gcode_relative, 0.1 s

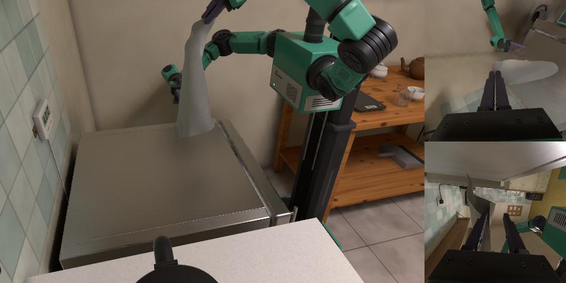R 461 -35 124, -18 98 -9, -98 -18 0, 37. L 442 82 428, 27 -71 -65, -38 54 -75, 2. Camera 657 911 598, -23 -80 -55, -96 26 2

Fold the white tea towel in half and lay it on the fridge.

T1 G91 G1 X0.1 Y0.1 Z0.0 A0.0 B0.0 C0.2 S37.0
T2 G91 G1 X-0.5 Y-0.4 Z0.2 A0.0 B0.0 C0.0 S0.6
